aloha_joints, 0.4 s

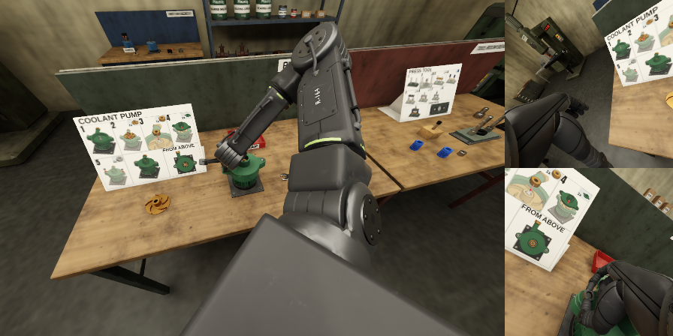R joints -42 122 7 131 35 -63 141, 436 -372 119, 16 4 -99, 63 -77 7, 5, tips 14 26 90, 17 51 92, 6 37 57, -8 34 51, -17 33 46. L joints 104 37 -90 105 68 -81 69, 559 103 305, 0 0 -100, -100 0 0, 81, tips 13 10 103, 18 -89 104, 3 -90 105, -11 -90 102, -24 -88 86. Torso joints 749. Base. Head -56 48. Camera 99 -66 598, 38 -56 -74, -83 -57 0
[1.812, 0.653, -1.576, 1.829, 1.193, -1.415, 1.207, 1.00, 0.013, 0.010, 0.103, 0.018, -0.089, 0.104, 0.003, -0.090, 0.105, -0.011, -0.090, 0.102, -0.024, -0.088, 0.086, -0.729, 2.129, 0.114, 2.286, 0.610, -1.101, 2.459, 0.06, 0.014, 0.026, 0.090, 0.017, 0.051, 0.092, 0.006, 0.037, 0.057, -0.008, 0.034, 0.051, -0.017, 0.033, 0.046, 0.749, 0.000, 0.000, 0.000, -0.970, 0.830]

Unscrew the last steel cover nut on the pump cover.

[1.811, 0.652, -1.576, 1.824, 1.193, -1.413, 1.203, 1.00, 0.013, 0.010, 0.103, 0.018, -0.089, 0.104, 0.003, -0.090, 0.105, -0.011, -0.090, 0.102, -0.024, -0.088, 0.086, -0.428, 2.107, -0.286, 2.157, 0.144, -0.307, 1.920, 0.00, 0.016, 0.035, 0.087, 0.017, 0.040, 0.087, 0.006, 0.037, 0.054, -0.008, 0.034, 0.049, -0.018, 0.033, 0.043, 0.749, 0.000, 0.000, 0.001, -0.969, 0.830]
